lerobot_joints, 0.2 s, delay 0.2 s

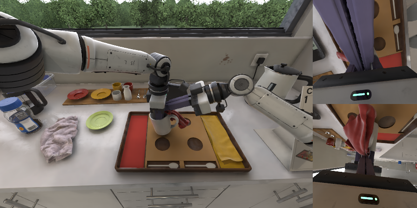R joints 56 47 -50 102 107 -55 140, 513 -46 158, 20 87 -46, -98 22 0, 2. L joints 112 -5 -124 64 -51 68 133, 515 -41 67, 0 -5 -100, -98 20 -1, 37. Torso joints 335. Base. Head -3 39. Camera 156 -5 466, 78 -4 -63, -5 -100 0
{"right_j1.pos": 56.1, "right_j2.pos": 47.1, "right_j3.pos": -50.3, "right_j4.pos": 102.3, "right_j5.pos": 106.5, "right_j6.pos": -54.6, "right_j7.pos": 140.4, "right_grip.pos": 1, "left_j1.pos": 111.9, "left_j2.pos": -4.9, "left_j3.pos": -124.4, "left_j4.pos": 64.1, "left_j5.pos": -50.9, "left_j6.pos": 68.4, "left_j7.pos": 133.1, "left_grip.pos": 29, "t1.pos": 335.4, "forward.pos": 0.0, "left.pos": 0.0, "turn_left.pos": 0.0, "pan.pos": -3.0, "tilt.pos": 39.0}

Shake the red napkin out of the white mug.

{"right_j1.pos": 54.5, "right_j2.pos": 46.8, "right_j3.pos": -48.7, "right_j4.pos": 102.7, "right_j5.pos": 108.7, "right_j6.pos": -52.8, "right_j7.pos": 138.2, "right_grip.pos": 0, "left_j1.pos": 111.8, "left_j2.pos": -7.5, "left_j3.pos": -125.2, "left_j4.pos": 63.1, "left_j5.pos": -51.0, "left_j6.pos": 69.7, "left_j7.pos": 134.1, "left_grip.pos": 55, "t1.pos": 335.5, "forward.pos": -0.1, "left.pos": 0.1, "turn_left.pos": 0.0, "pan.pos": -3.1, "tilt.pos": 39.0}
